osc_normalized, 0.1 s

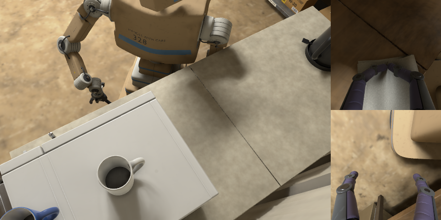R 262 -281 390, 0 0 -100, 0 100 0, 126, tips 0 -74 146, 0 74 147. L 244 328 285, 47 -2 -88, -3 -100 0, 0, tips 0 11 141, 0 -5 140. Camera 892 197 1837, -43 -6 -90, -24 97 5

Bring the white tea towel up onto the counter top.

[0.000, 0.000, 0.000, 0.000, 0.000, 0.000, -1.00, 0.000, 0.000, 0.000, 0.000, 0.000, 0.000, 0.000, 0.000, 0.003, 0.000, 0.000, 0.000, 1.00, 0.000, -0.009, -0.006, 0.000, 0.012, -0.005]
